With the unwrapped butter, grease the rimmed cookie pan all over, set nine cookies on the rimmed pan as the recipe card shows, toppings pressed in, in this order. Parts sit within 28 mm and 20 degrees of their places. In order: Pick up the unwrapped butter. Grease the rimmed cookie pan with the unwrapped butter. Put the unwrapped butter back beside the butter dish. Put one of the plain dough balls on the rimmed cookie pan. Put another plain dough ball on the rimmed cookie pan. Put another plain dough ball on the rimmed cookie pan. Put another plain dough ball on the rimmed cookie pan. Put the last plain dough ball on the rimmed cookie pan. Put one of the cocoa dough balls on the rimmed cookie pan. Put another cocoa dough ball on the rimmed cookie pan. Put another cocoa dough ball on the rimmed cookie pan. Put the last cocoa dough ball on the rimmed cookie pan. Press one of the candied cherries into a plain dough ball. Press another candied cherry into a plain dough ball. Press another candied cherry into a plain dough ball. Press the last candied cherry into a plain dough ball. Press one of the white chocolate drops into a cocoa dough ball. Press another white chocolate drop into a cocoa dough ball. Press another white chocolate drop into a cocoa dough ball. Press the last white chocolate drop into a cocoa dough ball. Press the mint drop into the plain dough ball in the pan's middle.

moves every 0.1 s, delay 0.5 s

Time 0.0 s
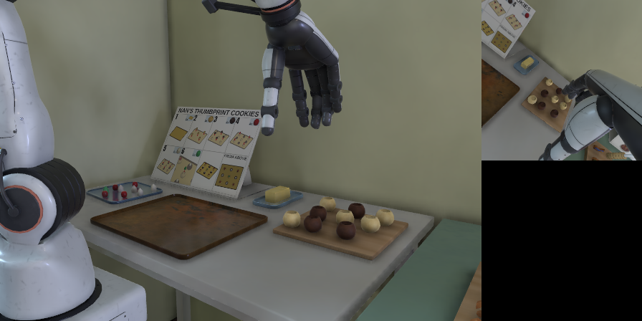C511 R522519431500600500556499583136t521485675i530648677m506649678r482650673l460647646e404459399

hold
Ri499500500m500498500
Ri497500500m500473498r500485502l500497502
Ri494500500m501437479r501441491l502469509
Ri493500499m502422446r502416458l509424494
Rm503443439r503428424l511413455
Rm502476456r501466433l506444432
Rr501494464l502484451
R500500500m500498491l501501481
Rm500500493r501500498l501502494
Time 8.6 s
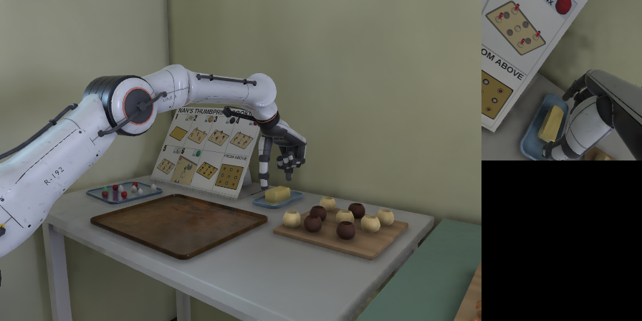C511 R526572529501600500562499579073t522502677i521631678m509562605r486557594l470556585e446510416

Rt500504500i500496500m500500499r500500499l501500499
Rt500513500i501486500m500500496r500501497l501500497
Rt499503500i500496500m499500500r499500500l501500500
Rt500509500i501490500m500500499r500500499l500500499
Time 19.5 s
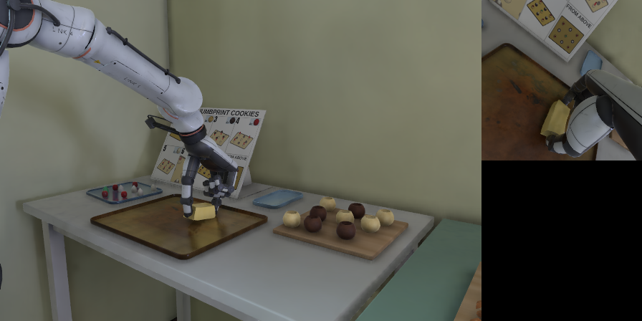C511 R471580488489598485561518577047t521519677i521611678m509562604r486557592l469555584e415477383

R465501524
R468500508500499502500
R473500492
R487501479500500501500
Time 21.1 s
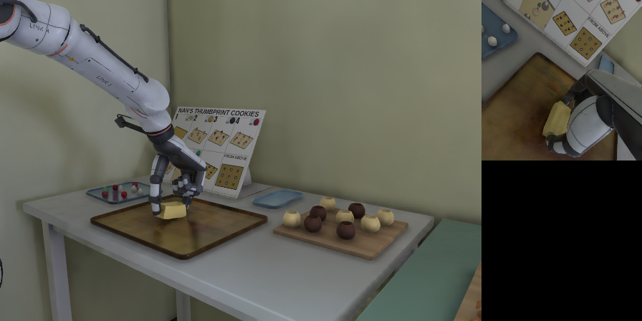C511 R456580488488598486561519577046t521519677i521611678m509562604r486557592l469555584e410475378

R531501470
R514501471
R496501473
R482501484
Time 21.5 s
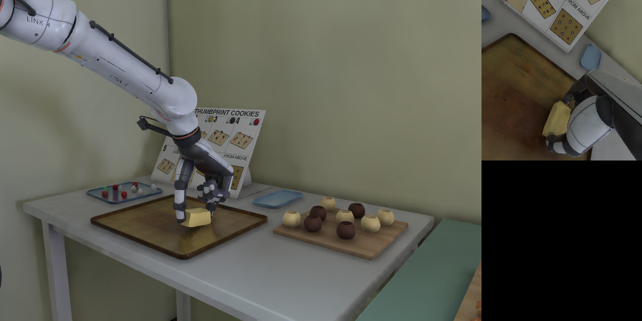C511 R473580474488598486561519577046t521519677i521611678m509562604r486557592l469555584e412474373

R473500498
R466500514
R463501525
R461501531
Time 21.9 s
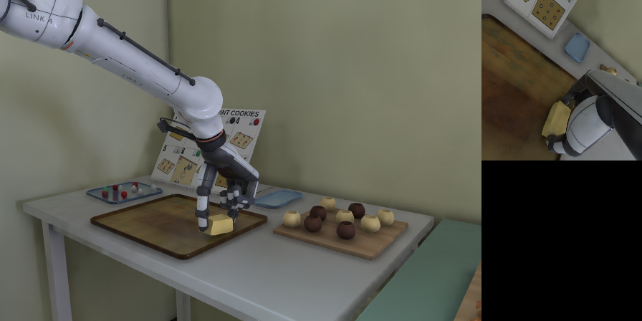C511 R486580461488598486561519577046t521519677i521611678m509562604r486557592l469555584e412474369

R459501533
R458501534
R458501533
R458501533
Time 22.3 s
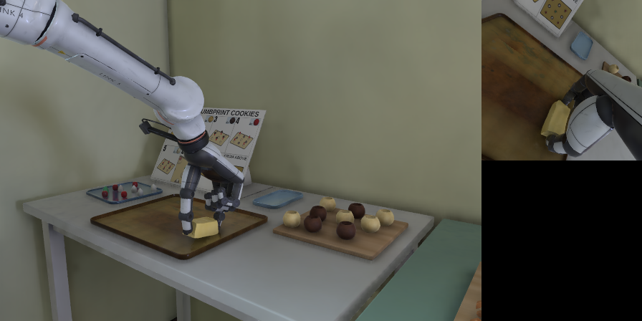C511 R475580460489598486561518577047t521519677i521611678m509562604r486557592l469555584e407473364

R459501532
R459501532
R459501532
R461501530
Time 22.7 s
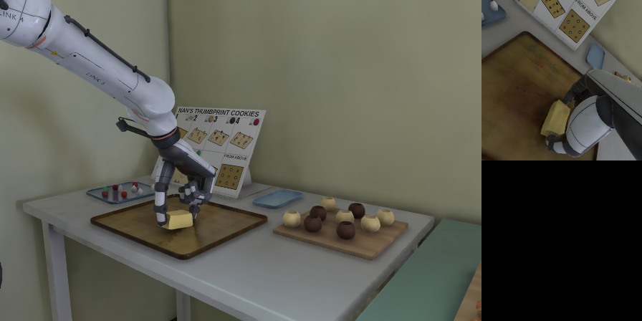C511 R459580473489598485561519577046t521519677i521611678m509562604r486557592l469555584e407473367

R465501523
R469501506
R474501490
R489500478
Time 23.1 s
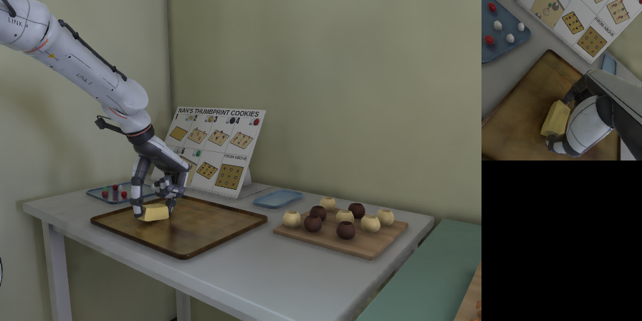C511 R441580487489598485561519577046t521519677i521611678m509562604r486557592l469555584e407474374

R505500472
R522501469
R533500468
R540500467
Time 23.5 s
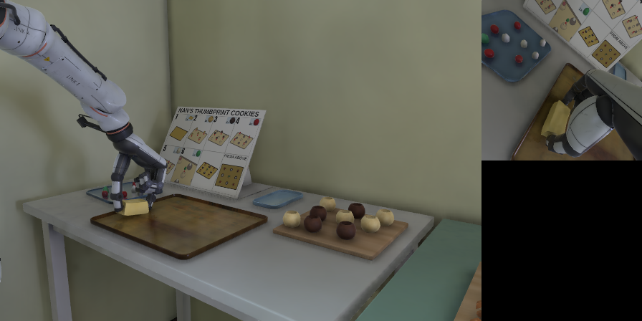C511 R426580496489598485561519577047t521519677i521611678m509562604r486557592l469555584e405476380

R541500467
R540501467
R541501466
R540500467
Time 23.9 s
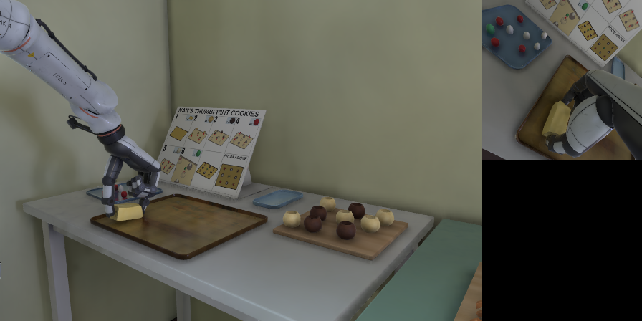C511 R427580486489598486561518577046t521519677i521611678m509562604r486557592l469555584e404474370

R540500467
R540501467
R539501468
R536501470
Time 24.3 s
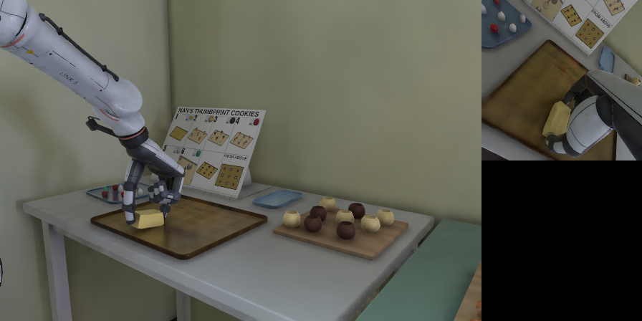C511 R444580472488598486561519577046t521519677i521611678m509562604r486557592l469555584e403473361

R532501475
R526501486
R521501498
R517501508
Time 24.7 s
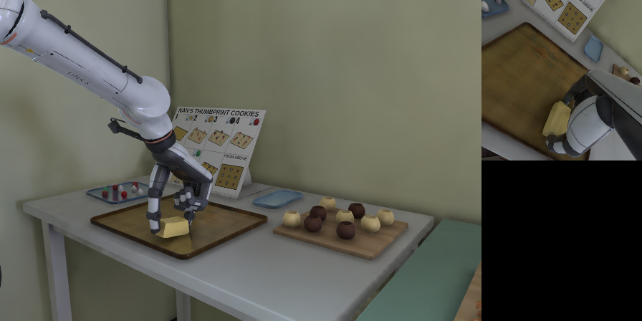C511 R462580458487598486560519577046t521519677i521611678m509562604r486557592l469555584e401473357

R514501513
R507501510
R502501504
hold
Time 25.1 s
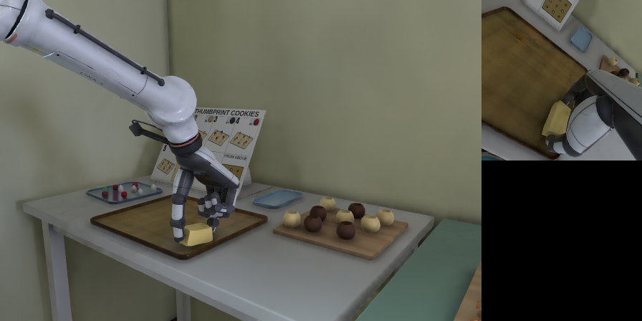C511 R475580448488598486561519577046t521519677i521611678m509562604r486557592l469555584e401473357

hold
R500488501
R501476502
R503463506
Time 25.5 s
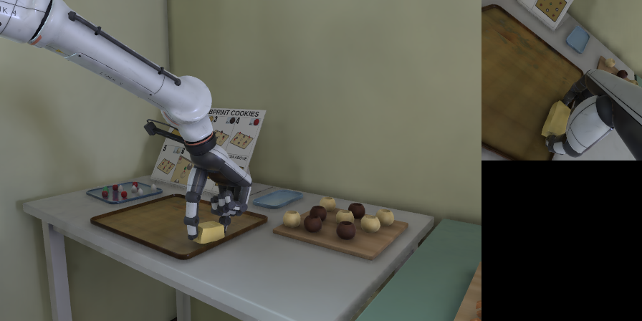C511 R481580451488598485561519577047t521518677i521610678m509562604r486557592l469555584e406473362

R506457512
R514460524501500499500
R521471536502500499500
R526484543502500498500
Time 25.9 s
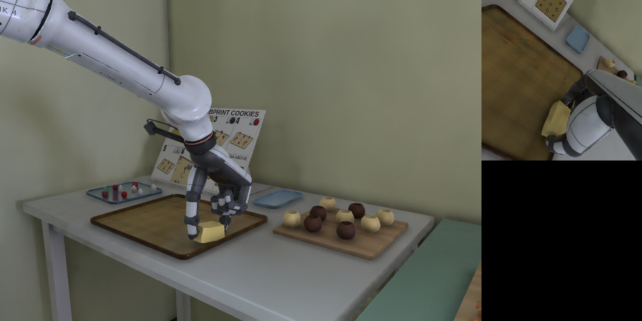C511 R481578451488598485561519577046t521519677i521610678m509562604r486557592l469555584e406473362

R527493545503500498500
R528497548504500498500
R528498548504500497500
R527498548504500497500
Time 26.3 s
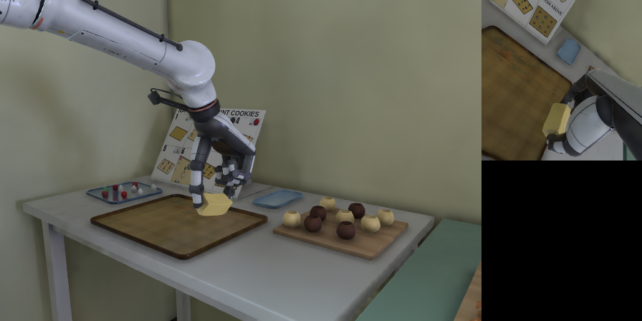C511 R485562457489598486561518577045t522520676i521610678m509562604r486557592l469555584e406473362

R525498547504500497500
R526499548504500496500
R527500548505500496500
R528500547505500497500
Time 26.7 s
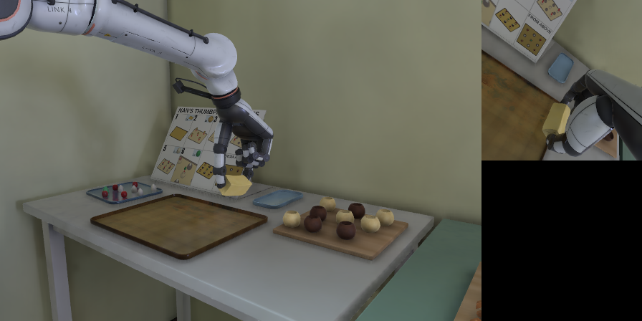C511 R496558477491599489561514578045t522520676i521610678m509562604r486557592l469555584e419476377

R528501546505500497500
R527507545505500496500
R525515541505500496500
R519526532
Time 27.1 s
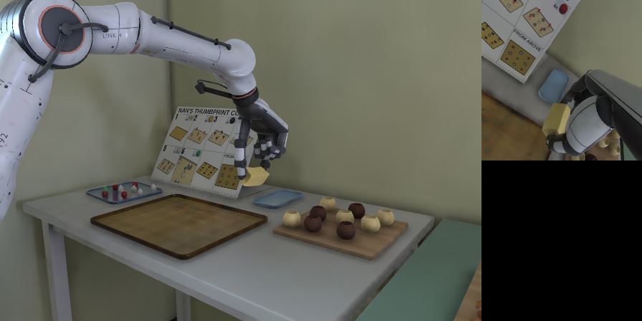C511 R508557498494600492561510578045t522520676i521610678m509562604r486557592l469555584e430485393

R513534522
R506530512
R502521504
R500509500
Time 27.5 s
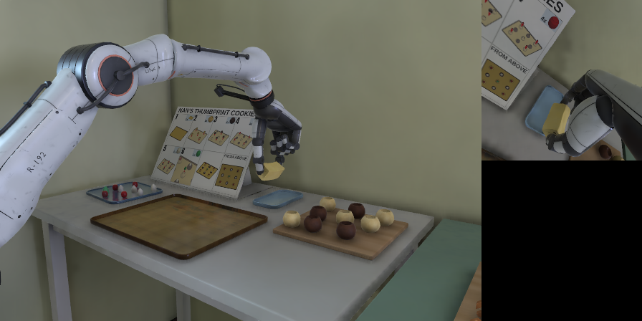C511 R521559518498600496561504579045t522520676i521610678m509562604r486557592l469555584e442501409

hold
R500498500
R500499500501500499500
hold
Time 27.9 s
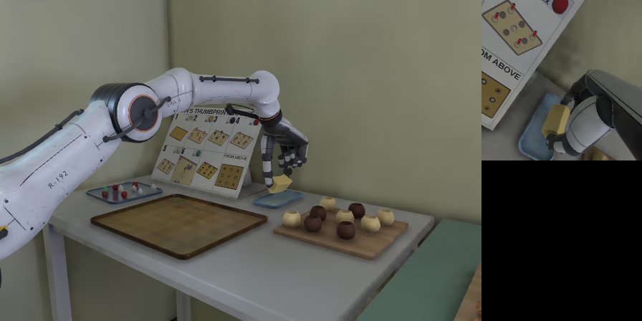C511 R527572529499600498561502579045t522520676i521610678m509562604r486557592l469555584e448514418

hold
R501500498505501506500
R502502497509501511500
R504503495511500513500
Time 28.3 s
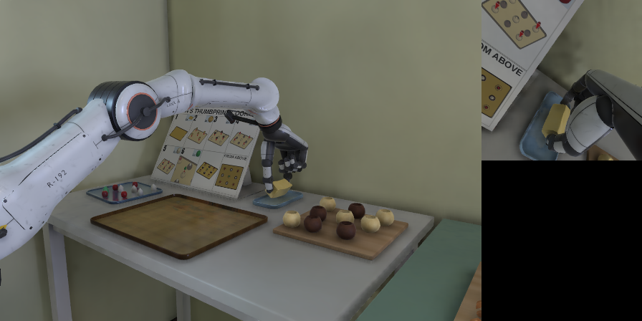C511 R527574529500600499562500579045t522520676i521610678m509562604r486557592l469555584e447513417

R503502496511500514500
R503503496511500514500
R503503497512500514500
R504503497512500514500
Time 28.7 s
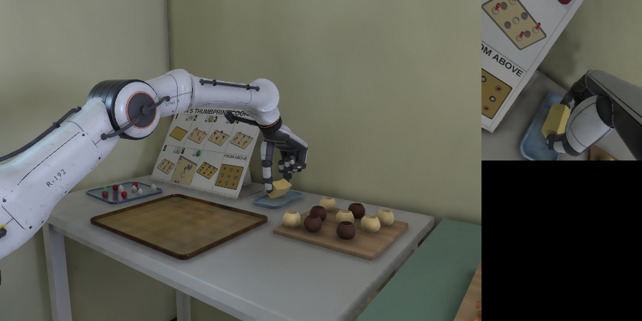C511 R526575530497600503562500579045t522520676i521610678m509562604r486557592l470555584e448512417

R504503497511500514500
R502504497511501513500
R502503497510501512500
R501501498506500507500
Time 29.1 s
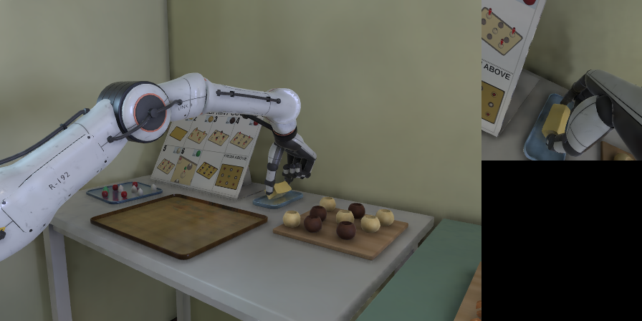C511 R527576529478596517562500579045t522520676i521610678m509562604r486557592l470555584e453513413

hold
R499498499501500501500
R499499499
hold
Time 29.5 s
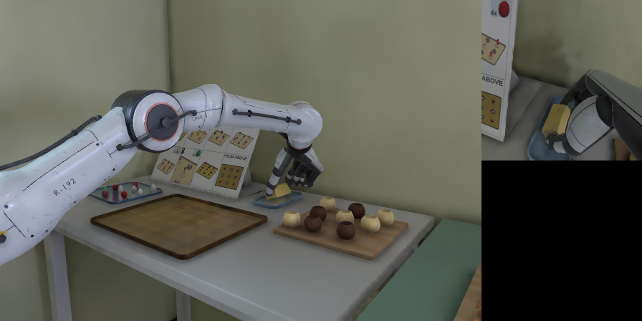C511 R527578529460586532562499578045t521520676i521610678m509562604r486557592l469555584e459516410

hold
hold
R499499499
R498499499
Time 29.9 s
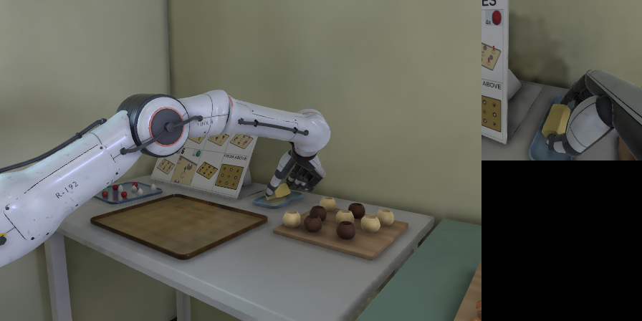C511 R527578529454581537562499578045t521520676i521610678m509562604r486557592l470555584e461518409

hold
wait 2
R500500499
R500502499
R500503499
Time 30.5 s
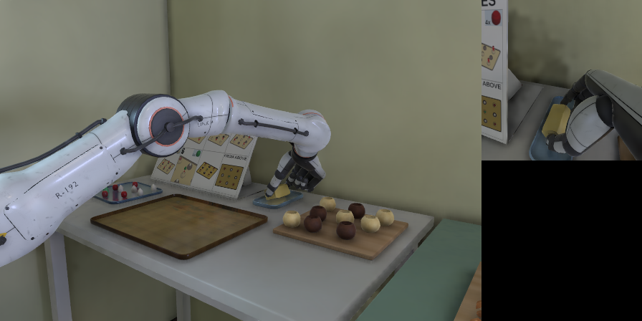C511 R527578529454581537562499578045t521520676i521610678m509562604r486557592l470555584e461518409

R499504500
R499503500t500501500i500499500
Rt500495500i500506500r500500501
R499499499t500488500i500514500m500500501l501500501
Rt500487500i500516500r500500502
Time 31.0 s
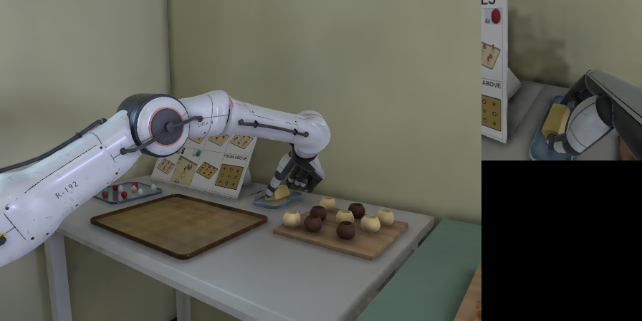C511 R527579529454581537562499578045t521520676i521610678m509562604r486557592l470555584e461518409

Rt500490500m500500501
hold
hold
hold
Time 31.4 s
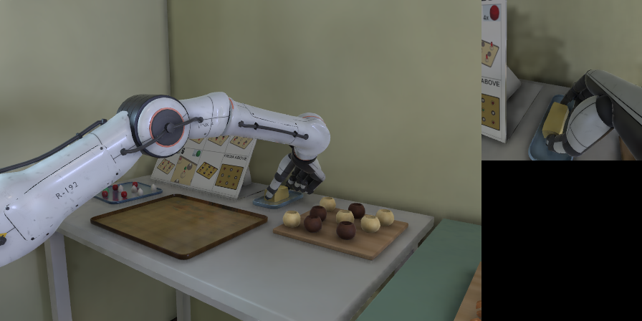C511 R527580529454581537562499578048t521518677i521613678m509562604r486557593l470555584e461518409

R500491500
R500482499
R500475498
R500473495
R499469485498500497500
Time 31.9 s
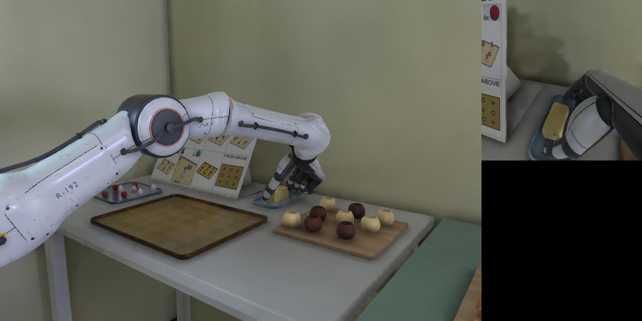C511 R527580529454581537562499578067t521506677i521627678m509562605r486557594l470555585e461518409

R498468473495500494500t500504500i500498500
R498473462493499491500t500509500i500493500
R499485454491499489500t500513500i500489500
R498494449489499488500t500512500i500489500
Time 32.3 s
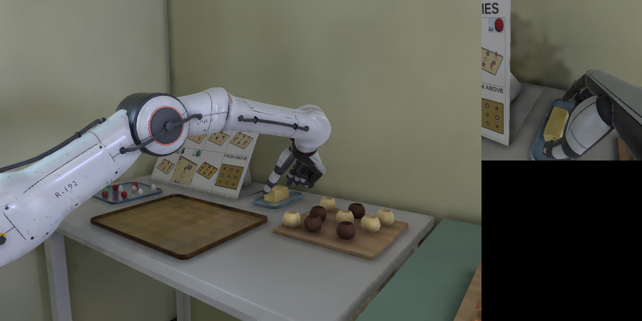C511 R527574529454581537562499578068t521506677i521627678m509562605r486557594l470555585e461517409

R497498448489499487500t500511500i500489500
R496500449489499488500t500510500i500488500
R496500447489499488500t500501500i501496500r500500499
R497500447489499488500t501512498i502487498m500500497r500500497l500501497
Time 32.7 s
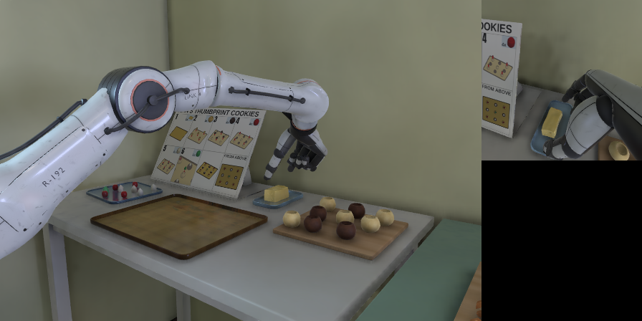C511 R528562518461586533562499578063t521509677i521625678m509562605r486557594l470555585e455505402

R496501448489499489500t500501500i500498500m500500501r500499500l499500500
R495507453489499490500t500501500i500497500m500500501r500500501l500500501
R496514461490499490500t499497501i499504501
R498518476493499494500
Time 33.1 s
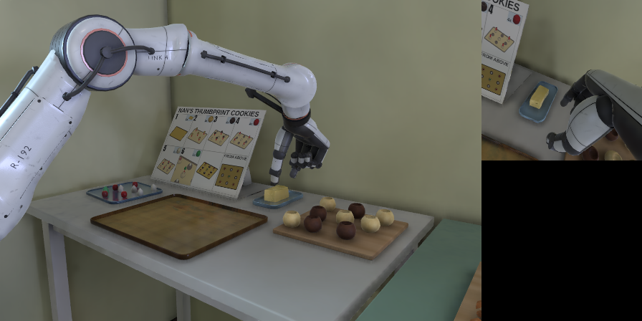C511 R528561496478595520562498578041t521524677i521610678m509562605r486557594l470555585e444490390

R499518489
R500512496
hold
hold
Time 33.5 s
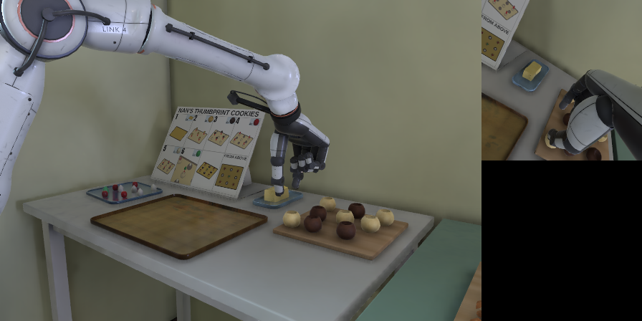C511 R527562473495600507561498579033t522528676i522604678m509562605r486557593l469555584e432480380

hold
R501506501
R503512503
R504516503
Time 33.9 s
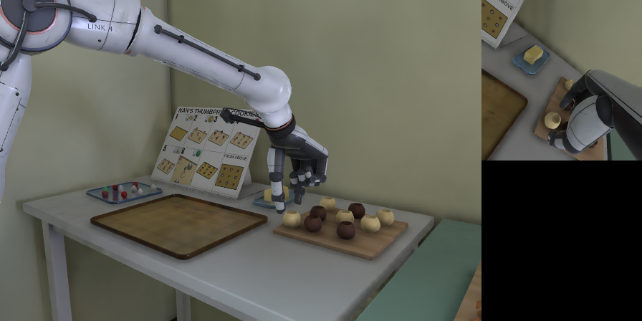C511 R527569466500600501561499579035t521527677i522605678m509562605r486557594l470556585e429479378

R503514502t500504500i499496500
R501513501t500506500i499494500
R500511500i500494500
R499507499t500505500i500493500
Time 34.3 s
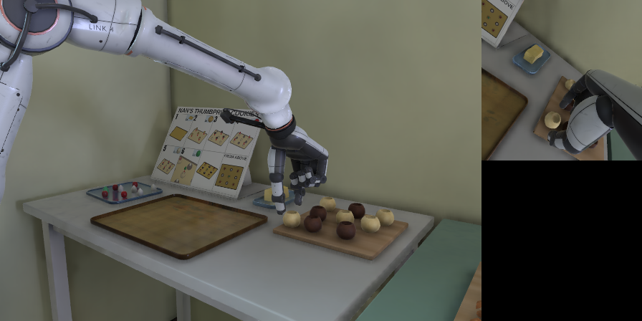C511 R528570467500600501561499579035t521527677i522605678m509562605r486557594l470556585e430479378

R499503499t500504500i500493500
R500501499t500504500i500493500
Rt500504500i500493500
Rt500500499i500497499
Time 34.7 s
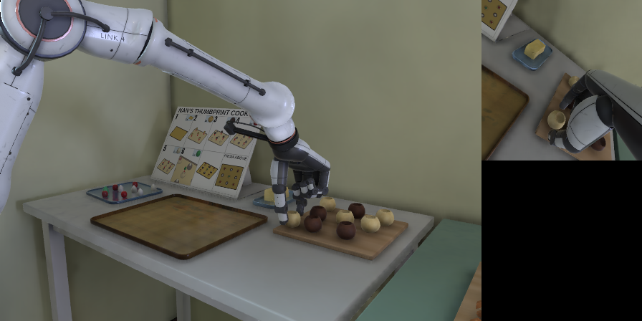C511 R529577468500600500561500579031t521530677i521603678m509562605r486557594l470556585e433481380

R499499499t500504499i500494498m500500499r500500498l500500499
Rt501509498i501491497m500500495r500500496l501500496
Rt501513498i501489498r500500496
R499497499i501490498m500500495r500500496l501501496
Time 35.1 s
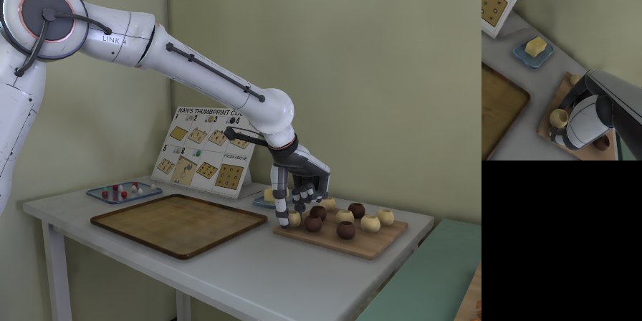C511 R529579468500600501561499579022t521535677i521595679m509562605r486557594l470556585e433481381

R497487499m500500495r500500496l501501496
R494477500i502489497r500500496
R483471502500499499500m500500496r500501496l500501497
R470472504500498500500m500500496r500501496l500501497
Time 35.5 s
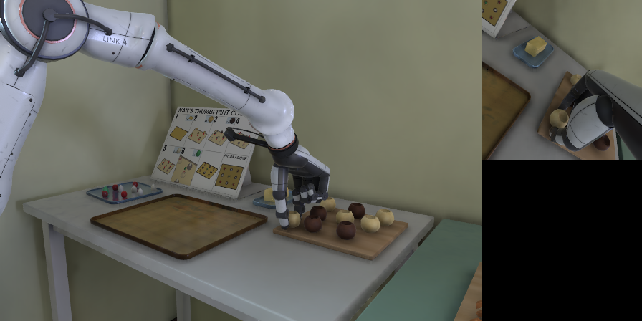C511 R529579468500600500561500579020t521535676i521592678m509562604r486557592l470556584e433481381

R458479506500498500500
R451490507500497500500m500500496r500501496l500501497
R446496508499496501500m500501496l500501497
R447499507499497501500
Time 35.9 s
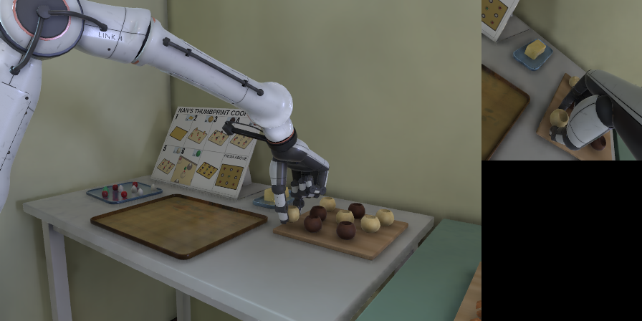C511 R528575468500600501561499579019t521537677i521593678m509562597r486557587l470557578e431480379

R448499506500497501500m500502498r499502498l500501498
R449499506500497501500
R449499506500497501500
R448500507500496501500
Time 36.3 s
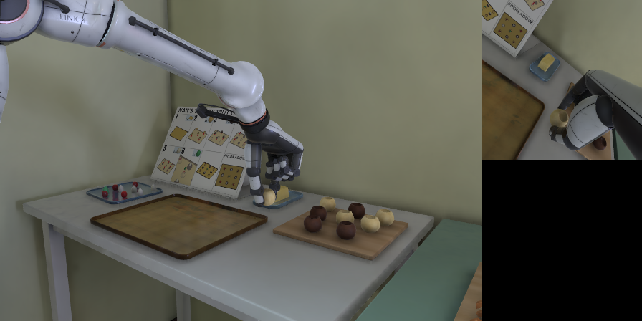C511 R511566471501600501558498581019t521537677i522593678m509562593r486558583l470558575e420476374

R448500507500496501500
R446500508500497501500
R448499509500497501500
R448499509499497502500
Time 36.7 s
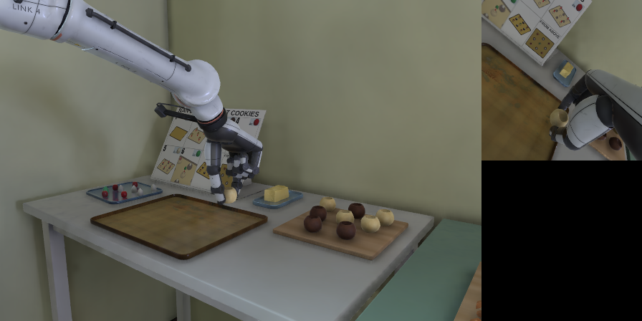C511 R488566473502600501555498584020t521537677i522593678m509564589r486560580l469559572e409473366

R447500508499497502500
R446500508500496501500
R448503508500496501500
R450509507500497502500
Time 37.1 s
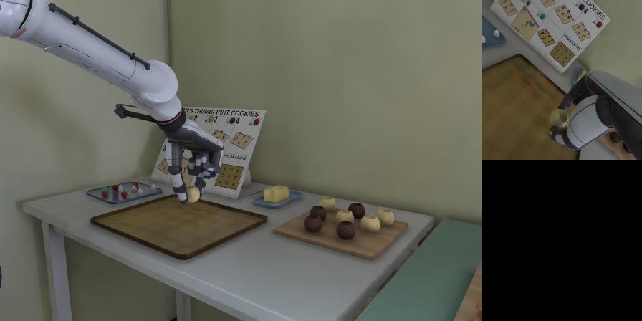C511 R465566477502600501550498586020t521537677i522593678m509564589r486560580l469559572e403473358

R462520505500498502500
R473528503500498502500
R486528501
R496522500
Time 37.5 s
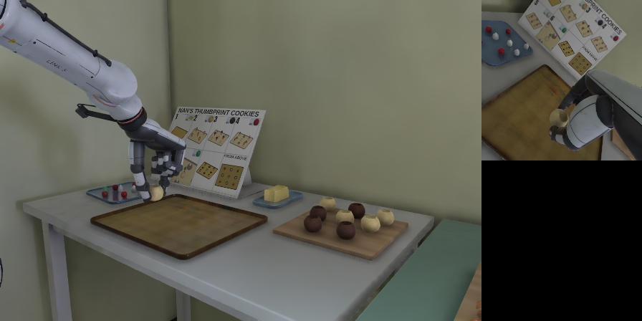C511 R442566480502600501546499589020t521537677i522593678m509564589r486560580l469559572e401473353

R501514500
R501507499t501508498i501492498r500501499
R501503499t500503499i500497499r500501500
R501502499t500499500i500501500r500499500
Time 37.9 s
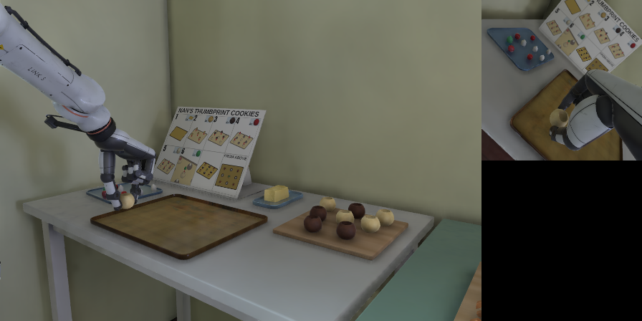C511 R425574483501600500543499590020t521537677i522593678m509564589r486560580l469559572e402473355

Rt500499500i500501500r500499500
Rt500498500i500502500
Rt500498500i500502500
Rt500494500i500507500m500499502r500500502l500499502
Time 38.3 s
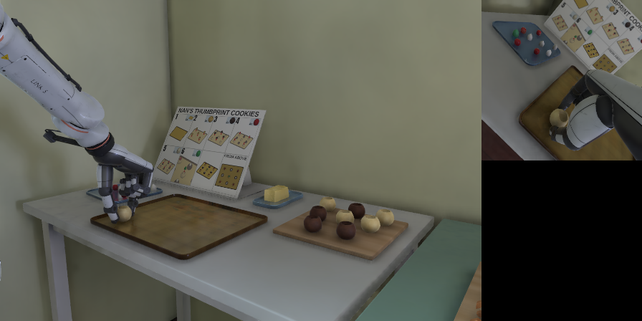C511 R423581483500600500543500590020t521537677i522593678m509564589r486560580l469559572e402473358

Rt500492500i500510500m500499508r500499505
Rt500495500m500497511l500499506
Rm500498511r500498509l502496506
Rm499499508l501498508
R501500499r500499506
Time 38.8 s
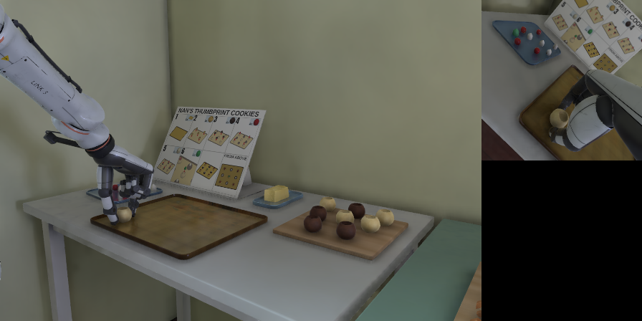C511 R424582483500600501543499590024t521534676i522595678m509564589r486560580l469559572e402473358

Rr500500503l500501504
Rm500501501r500500503l501500502
Ri499500500
R501493500l501499501
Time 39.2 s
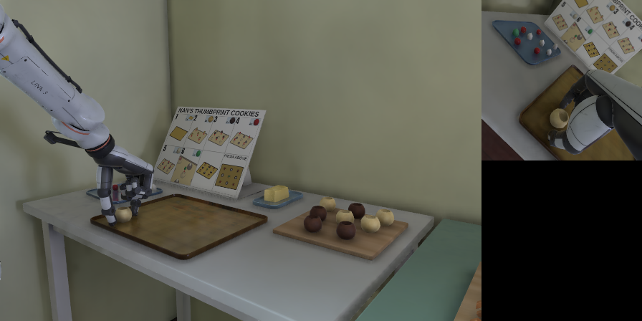C511 R424582483500600501543499590034t521528676i522605678m509561600r486558586l469557577e402473358

R503481500i499499500m500500501
R512472501i500499500
R526470501
R539477502
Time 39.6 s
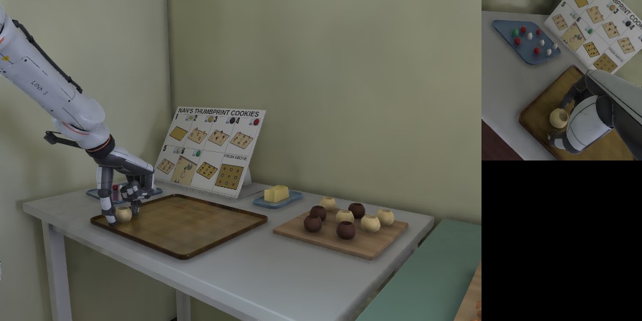C511 R424582483500600501543499590034t521528676i522605678m508561604r486557592l469556583e402473358

R548488504
R554496505
R556498504500500499500
R555499504
